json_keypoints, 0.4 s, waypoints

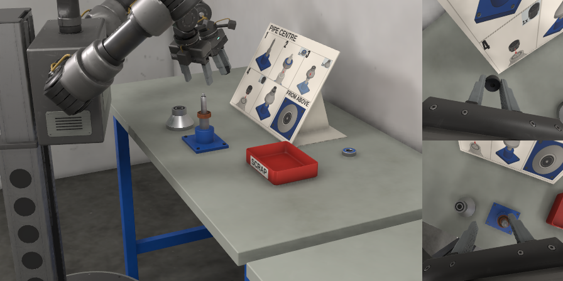R 400 -39 192, 22 29 -93, 80 -60 0, 62. L 506 280 125, 39 2 -92, -46 -86 -21, 28. Base. Camera 304 -1870 754, 6 92 -38, 100 -8 -2
{"right": {"points": [373.6, -73.4, 303.8, 367.0, -14.3, 191.8, 432.4, -63.7, 191.9]}, "left": {"points": [458.9, 278.2, 235.1, 494.9, 259.3, 119.7, 517.1, 301.1, 129.9]}, "base": [0.0, 0.0, 0.000]}

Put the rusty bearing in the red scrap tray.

{"right": {"points": [385.4, -98.0, 295.3, 378.9, -39.0, 183.2, 444.3, -88.5, 183.4]}, "left": {"points": [458.9, 277.9, 235.4, 497.1, 263.2, 120.9, 515.0, 296.8, 129.2]}}
